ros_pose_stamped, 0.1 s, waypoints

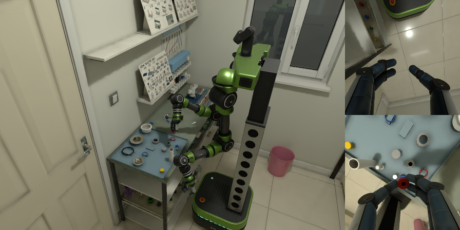R 417 162 946, 13 13 -98, 64 -77 -2, 15, tips 0 -17 145, 12 16 147, -12 16 147. L 160 478 764, 0 0 -100, -94 35 0, 26, tips 0 22 146, 12 -21 146, -12 -21 146. Base. Camera -167 1356 1980, 37 -74 -56, -89 -45 0
right_pose: {position: {x: 0.4168, y: 0.1624, z: 0.9456}, orientation: {x: -0.936, y: -0.340, z: -0.081, w: 0.038}}
right_gripper: {position: 0.0153}
right_thumb: {thumb_x: 0.0000, thumb_y: -0.0167, thumb_z: 0.1451}
right_index: {index_x: 0.0115, index_y: 0.0157, index_z: 0.1473}
right_middle: {middle_x: -0.0115, middle_y: 0.0158, middle_z: 0.1468}
left_pose: {position: {x: 0.1599, y: 0.4783, z: 0.7639}, orientation: {x: 0.571, y: -0.821, z: -0.001, w: 0.001}}
left_gripper: {position: 0.0263}
left_thumb: {thumb_x: 0.0000, thumb_y: 0.0224, thumb_z: 0.1457}
left_index: {index_x: 0.0115, index_y: -0.0210, index_z: 0.1463}
left_middle: {middle_x: -0.0115, middle_y: -0.0210, middle_z: 0.1463}
base: {forward: 0.0000, left: 0.0000, turn_left: 0.000}

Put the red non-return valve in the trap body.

right_pose: {position: {x: 0.4472, y: 0.0726, z: 0.9492}, orientation: {x: -0.952, y: -0.280, z: -0.113, w: 0.044}}
right_gripper: {position: 0.0010}
right_thumb: {thumb_x: 0.0000, thumb_y: -0.0099, thumb_z: 0.1426}
right_index: {index_x: 0.0115, index_y: 0.0090, index_z: 0.1452}
right_middle: {middle_x: -0.0115, middle_y: 0.0108, middle_z: 0.1453}
left_pose: {position: {x: 0.1602, y: 0.4782, z: 0.7640}, orientation: {x: 0.573, y: -0.819, z: -0.001, w: 0.000}}
left_gripper: {position: 0.0261}
left_index: {index_x: 0.0115, index_y: -0.0209, index_z: 0.1463}
left_middle: {middle_x: -0.0115, middle_y: -0.0209, middle_z: 0.1463}
base: {forward: 0.0000, left: -0.0001, turn_left: 0.000}
